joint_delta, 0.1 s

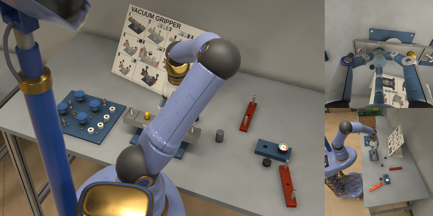R joints -114 -35 -110 122 -43 53 -21, 428 -63 154, 0 0 -100, 64 77 -1, 28, tips 0 -22 146, 20 11 146, -18 11 146. Torso joints 572. Base. Camera -602 -137 1145, 73 9 -68, 13 -99 1

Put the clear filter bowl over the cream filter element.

R493498490502496493503485t500514494i480489490m520491490
